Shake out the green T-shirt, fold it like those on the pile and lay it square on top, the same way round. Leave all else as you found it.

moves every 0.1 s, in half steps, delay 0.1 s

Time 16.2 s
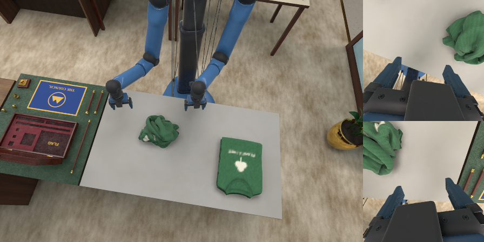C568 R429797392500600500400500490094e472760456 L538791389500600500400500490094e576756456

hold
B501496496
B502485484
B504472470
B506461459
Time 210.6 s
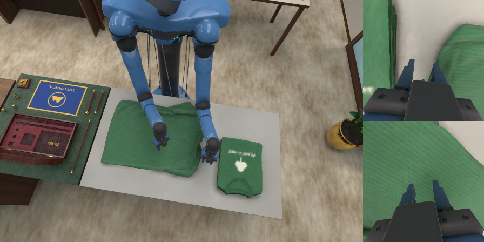C568 R486831339500598483420489441040e459808416 L559832316499598480403504526040e553805401

R429500485 L458502483502532496500
R429500485 L459502484502532496500
R429500485 L462502485502532496500
R430500487 L462502485502534496500
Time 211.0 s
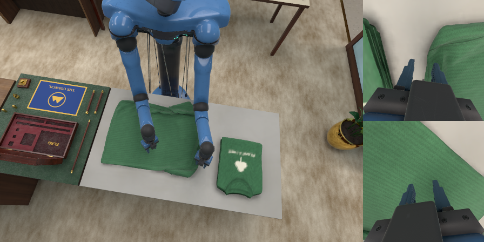C568 R468832335500598483420489441040e451809415 L548832311497599484414506550040e548801395

R430500487 L462504485503532498500
R430500487501496502500 L463504487503532498500
R431500488503490501500 L465506488502532496500
R432502490504482502500 L467506487502532496500
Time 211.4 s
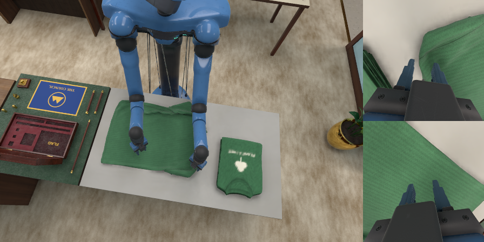C568 R452832332500599483422489439040e444809413 L540833308496599487429506570040e545798392

R432504490504476502500 L469506490502532496500
R432506490505474501500 L471506489502532496500
R432508490506474503500 L472508491503534498500
R433510492506474503500 L474506492503534498500
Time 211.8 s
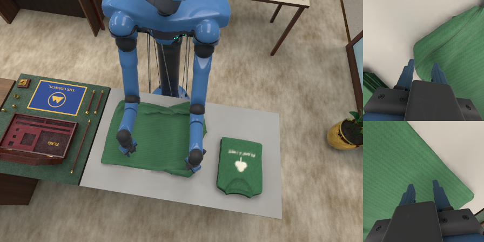C568 R437833330501599487434491425040e438806410 L533835305496599491449506586040e542794388

R433510492505474501500 L477508492504532495500
R432512493504474502500 L480508493502532496500
R432516493505474504500 L483508494502532496500
R434516494506474503500 L484508496502532496500
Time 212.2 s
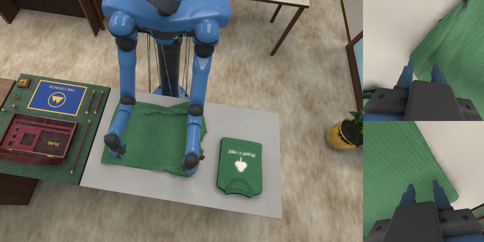C568 R422836328502600492451494413040e431804407 L528837303497600495473504596040e539790385

R434516494505476501500 L486510496502532496500
R434516494504476502500 L489512497502532496500
R435516495504474502500 L491510496503532498500
R441516497505476501500 L495508499503528498500
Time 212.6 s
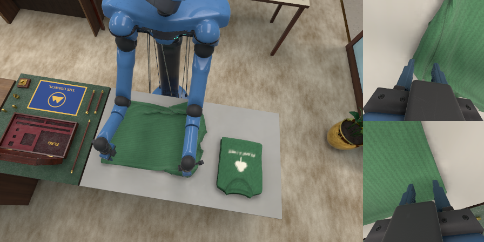C568 R407840326501600497470497405040e424799403 L525840302498600498498502600040e537786382

R450514496504480502500 L497508499502524496500
R464510497502486503500 L500506500501518497500
R477504499501492502500 L501502502502512499500
R491500500
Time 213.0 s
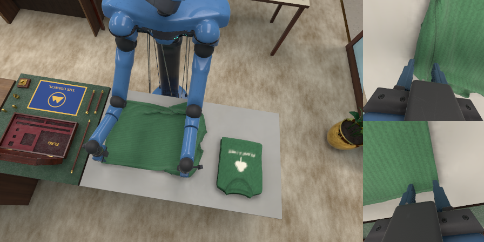C568 R397843325501600500482500402040e421797401 L524841302500600499514501599040e536785381

R498500501
L500500500
hold
hold
R500502500 L499502503
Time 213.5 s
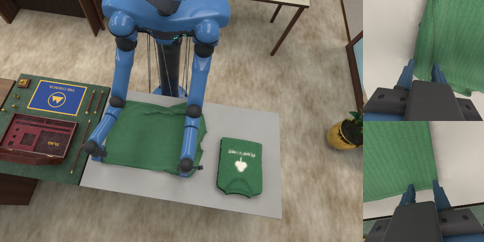C568 R396843325500600500484500401040e420796401 L524842302500600500516500599040e536785381

R499506498501500502500 L499506503
R497512499 L502512503
R497514499 L502518503
R496516500 L502520503
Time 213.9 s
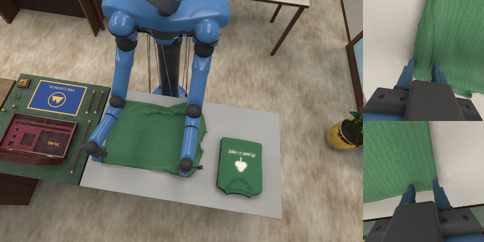C568 R396845325500600500484500401040e420796401 L524844303500600500516500599040e536785382

R496516498 L502518503
R496512498 L502512503
R497508499 L501508502498500501500
L501504502
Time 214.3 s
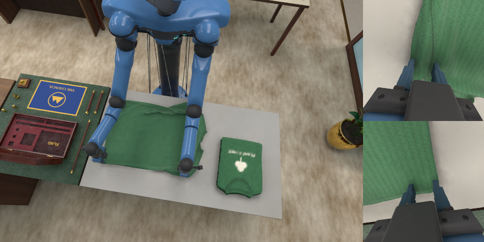C568 R395849325500600500484500401040e420796400 L525847303500600500516500599040e537787383

hold
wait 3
L501500502
hold
hold
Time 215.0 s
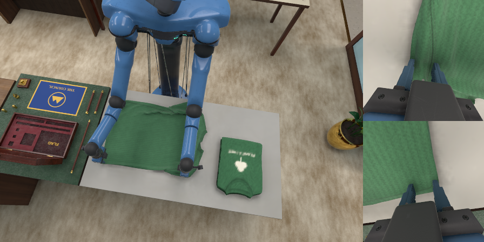C568 R395849325500600500484500401040e420796401 L525848304500600500516500599040e537787383

hold
R501500502 L500502500
R501502502 L500504500
R500504500 L500506500
L500506500
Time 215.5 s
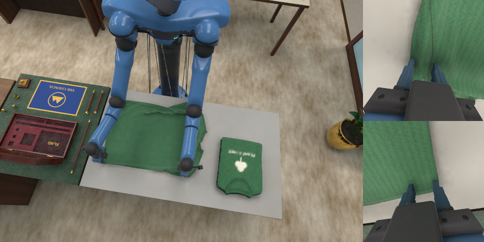C568 R395849325500600500484500401040e420796401 L525848304500600500516500599040e537787383

R500502500 L501506502
L501506502
R500502500 L500506500
R500504500 L500508500
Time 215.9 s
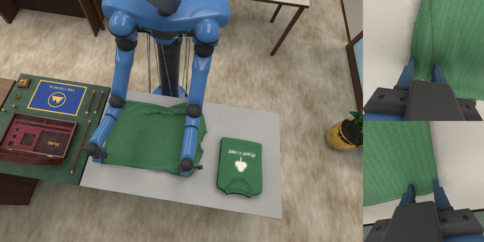C568 R395849325500600500484500401040e420796401 L525849304500600500516501599040e537787383

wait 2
R500504500
L501508502
R500506500
hold
R500504500 L500510500
hold
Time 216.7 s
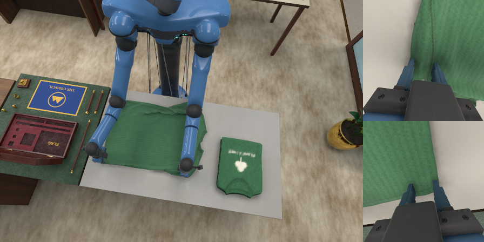C568 R395850325500600500484500401040e420796401 L525849304499600500516501599040e537787383

hold
R500504500500500500490 L501510502500500500490
R500506500500500500490 L501510502500500500490
R500506500502500499490 L500510500499500498490
R500504500
R500504500500500500490
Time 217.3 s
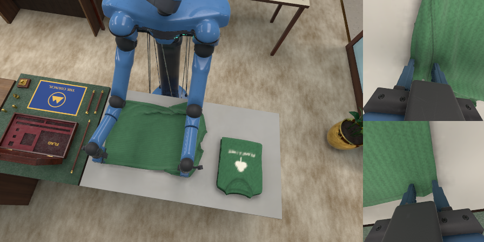C568 R395850325500600500484500401031e420796400 L525849304499600500516501599040e537787383

R500506500500500500490 L502510499500500500490
R501506497500500500490 L502510499500500500490
R501506497501500502490 L502510499500500500490
R500506500501498502494 L500510500499500498490
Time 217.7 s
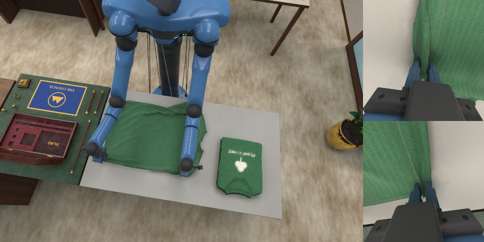C568 R395850325500600500484500401012e420796401 L525849304499600500516500599021e537787382

R500506500502498499494 L499510498499500498494
L499510498500500500494
R499508498
L502510499
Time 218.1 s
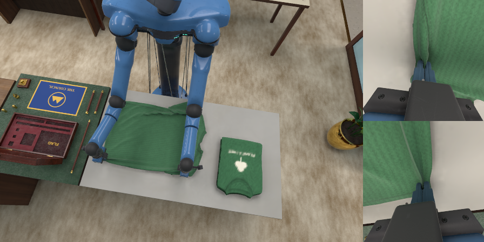C568 R395850325500600500485500401005e420795400 L525849304499600500516500599005e537787382

R499508498500502500490
L500508500499500498490
R500508500500500500500
L500510500
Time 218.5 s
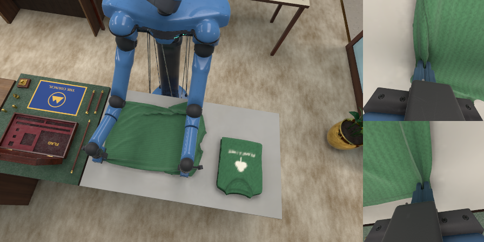C568 R395850325500600500484500401004e420796401 L525849304500600499516501599004e537787383

R501510502 L501510502
R500510504 L501508506
R502508508 L502508508
R501510511 L502508508
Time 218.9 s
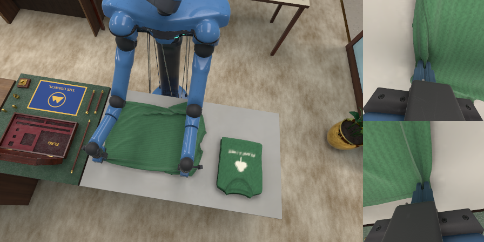C568 R395850325499600500484499401004e420797401 L525849304500600499516501599004e537789384

R501510511 L500508509
R501510511 L501510511
R500508509 L501510511
R500508509 L502510508
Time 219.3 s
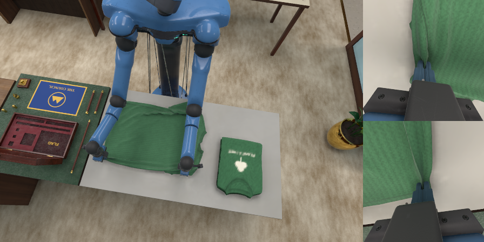C568 R395850327499600500484499401004e421798403 L525849306500600499516501599004e537791386

R503510510 L502510508
R503510510 L503510510
L502510508
hold
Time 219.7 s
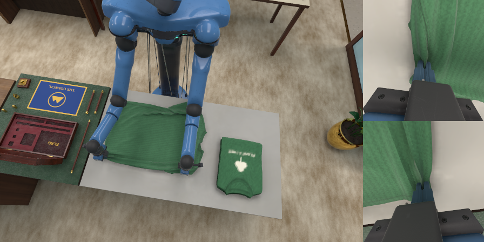C568 R396850329499600499484499401004e421799404 L525849307500600499516501599004e538792387

R501508502 L499508503
hold
hold
R500502504500500500500 L502504503500500500500
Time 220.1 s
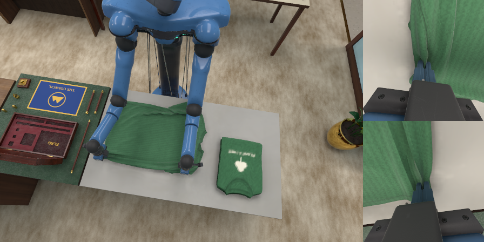C568 R396850329499600500484500401004e421799404 L525849307500600499516501599004e537792387

R501496506496500500500 L501496506496500500500
R501484506491502500500 L502486508491500500500
R500474509489502501500 L502478512488500502500
R500470512485500502500 L503472514486500503500
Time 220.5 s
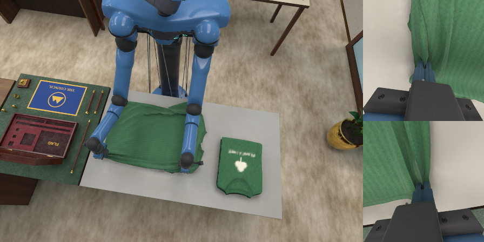C568 R396847330499600494484494402004e422803408 L526846309499600493516507598004e538798392

R502472515485500502500 L503472514486500503500
R502474515485502502500 L503476514485500502500
R502478515485502502500 L503480517485500502500
R503482517483500503500 L502482520485500502500
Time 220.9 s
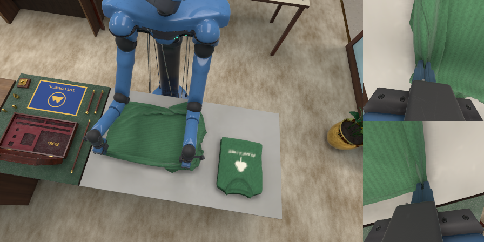C568 R396841333497598482483482403004e423808415 L526841313497598482516519597004e540804400

R504482519483500503500 L504484519483500503500
R503482521485500502500 L505484520484500504500
R503484521486500503500 L503484521486500503500
R503488521484500504500 L503486521485500502500
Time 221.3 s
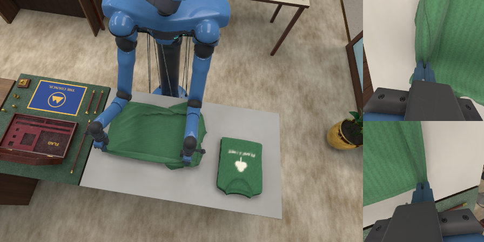C568 R397837338495595470484470406004e425813424 L527837317495595470515530594004e541810408

R504488523483500503500 L504488523483500503500
R504490523485500502500 L504490523483500503500
R504492523485500502500 L504492523483498503500
R504496523483500503500 L504496523485500502500
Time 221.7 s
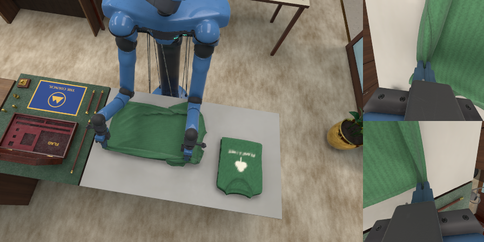C568 R398835343493591459485458410004e428818433 L528835322493591458514542590004e542816418

R504500523483500503500 L504500523485500502500
R504502523483500503500 L504502523484500504500
R503504526485500502500 L504506523484500504500
R504508523486500503500 L506508522485500502500
